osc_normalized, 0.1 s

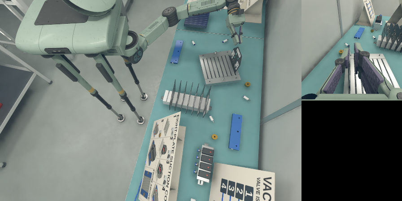R 840 55 197, 15 -93 -33, -99 -16 0, 10. Base. Camera 501 -627 947, -15 37 -91, 99 8 -13

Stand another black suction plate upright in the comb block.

[-0.034, -0.099, 0.029, 0.112, -0.003, -0.025, 0.73, 0.000, 0.000, 0.000]
